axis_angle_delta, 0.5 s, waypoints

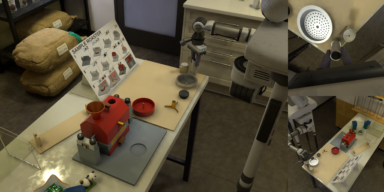R 596 -325 93, 0 0 -100, 87 -50 0, 32. Base. Camera 73 991 947, 43 -66 -62, -84 -55 0

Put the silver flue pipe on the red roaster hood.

position: 0.1 0.0 2.6; gripper: 0.0
base: 0.0 0.0 0.0
